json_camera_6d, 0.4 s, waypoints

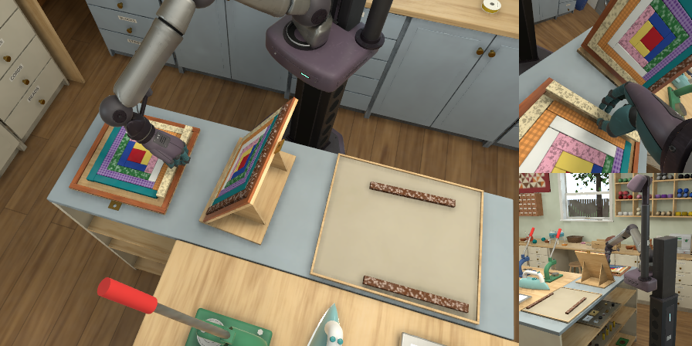R -245 -44 1100, -6 42 90, 96 27 -6, 17, tips 15 30 124, 23 62 125, 6 62 125, -10 41 60, -21 40 54. Base. Camera 1894, 1 -45 -89
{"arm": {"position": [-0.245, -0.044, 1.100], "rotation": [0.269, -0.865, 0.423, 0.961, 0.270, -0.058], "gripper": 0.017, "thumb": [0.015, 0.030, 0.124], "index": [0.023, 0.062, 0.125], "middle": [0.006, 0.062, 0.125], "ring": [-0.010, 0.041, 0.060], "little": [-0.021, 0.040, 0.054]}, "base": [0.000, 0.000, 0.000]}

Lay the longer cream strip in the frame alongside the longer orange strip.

{"arm": {"position": [-0.243, -0.039, 1.110], "rotation": [0.269, -0.865, 0.423, 0.961, 0.270, -0.058], "gripper": 0.001, "thumb": [0.015, 0.037, 0.123], "index": [0.023, 0.058, 0.124], "middle": [0.006, 0.060, 0.125], "ring": [-0.010, 0.041, 0.059], "little": [-0.021, 0.041, 0.054]}, "base": [0.000, 0.000, 0.000]}
